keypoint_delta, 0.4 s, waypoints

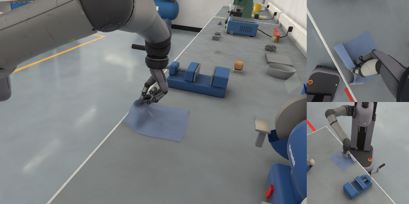R 2 343 698, -58 81 2, 81 58 -3, 0, tips 12 32 105, 21 41 105, 4 41 106, -8 36 47. Camera 1197, 4 45 89, 100 -8 0

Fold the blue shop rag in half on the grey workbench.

R548501486477477507473481506t502514495i498495498m500493496r500499500
